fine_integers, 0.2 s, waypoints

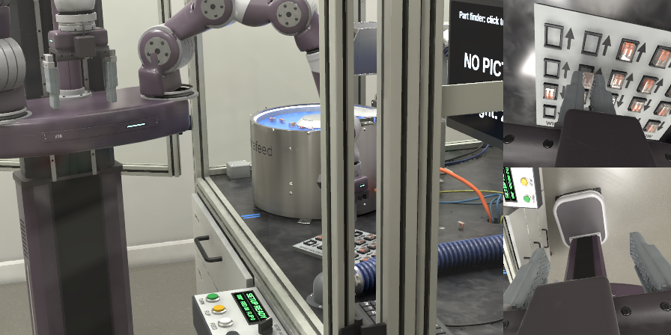R 337 -93 402, 0 0 -100, 0 -100 0, 94. L 339 474 40, 0 0 -100, 97 25 0, 12. Base. Camera 1789 -535 673, -85 46 -27, 48 88 -4
33732,-9275,40199,31403,4,-26,9400,33904,47354,4001,19232,24839,5,1191,0,0,0

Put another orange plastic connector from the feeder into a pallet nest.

33651,-9278,40222,31414,2,-10,9400,33693,47297,3529,19231,24842,6,943,3,9,-12
